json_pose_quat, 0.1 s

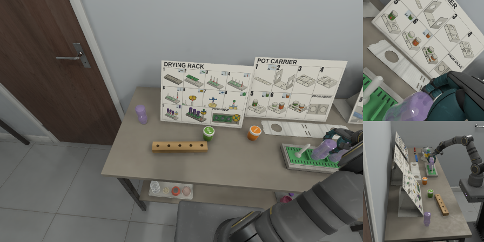R 410 -377 122, 0 0 -100, 99 -13 0, 41, tips 13 9 104, 18 62 105, 3 62 105. Base. Head 5 50. Camera 16 165 679, 64 6 -77, 9 -100 0
{"arm": {"position": [0.410, -0.377, 0.122], "rotation": [0.001, -0.751, -0.661, 0.000], "gripper": 0.041, "thumb": [0.013, 0.009, 0.104], "index": [0.018, 0.062, 0.105], "middle": [0.003, 0.062, 0.105]}, "base": [0.000, 0.000, 0.000], "head": [0.087, 0.873]}

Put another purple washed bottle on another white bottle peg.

{"arm": {"gripper": 0.043, "thumb": [0.013, 0.007, 0.104], "index": [0.018, 0.064, 0.105], "middle": [0.003, 0.063, 0.105]}, "head": [0.087, 0.874]}
